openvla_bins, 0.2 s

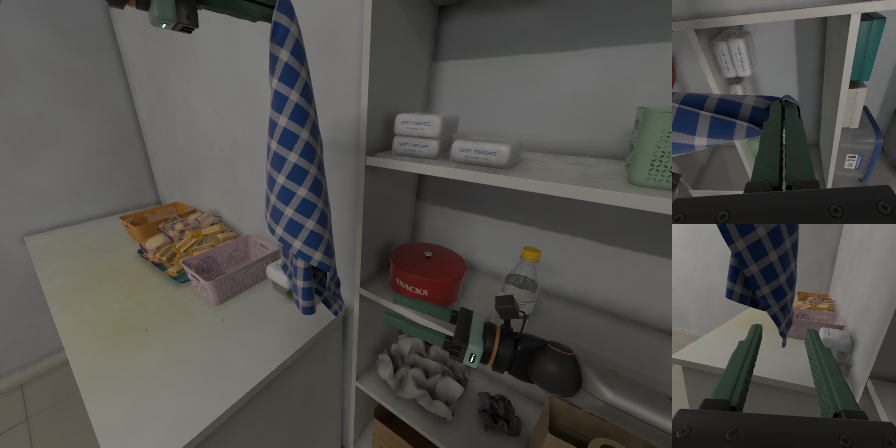R 104 148 485, -87 -23 43, 49 -37 79, 44. L -72 -262 344, 79 -17 59, 6 -93 -35, 2. Head -5 24. Camera 1337, 0 -91 -41

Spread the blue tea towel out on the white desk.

128 128 128 128 128 128 140 128 128 128 128 128 128 16 128 128
